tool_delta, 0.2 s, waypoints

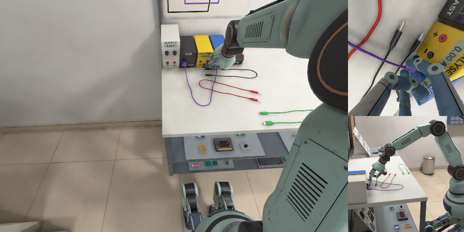R 206 420 559, 3 85 53, 4 -53 85, 18, tips 0 28 100, 11 1 144, -12 3 144. Base. Camera 451, 0 84 55, 100 0 0

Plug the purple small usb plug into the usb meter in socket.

R497500499499506492485i488501495m513497494 B500500500
